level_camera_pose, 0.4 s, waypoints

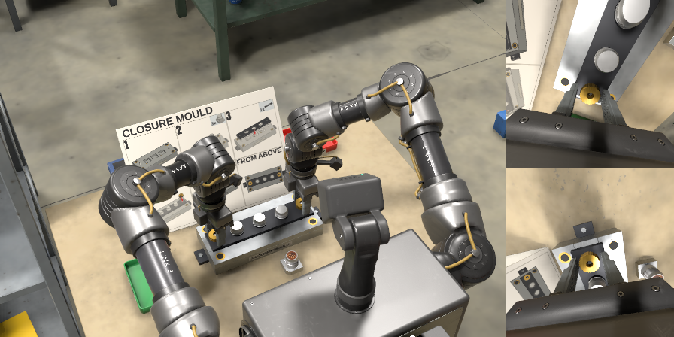R 88 1367 1185, 0 100 0, 37 0 -93, 41. L -131 1367 1087, 0 100 0, 57 0 -82, 41. Base. Camera 2299, -2 72 69, 100 3 0
R522842546500600500537500407041 L467842522500600500557500418041 B500500500

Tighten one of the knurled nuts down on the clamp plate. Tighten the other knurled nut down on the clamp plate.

R522842546500600500574500433000 L467842522500600500587500451003
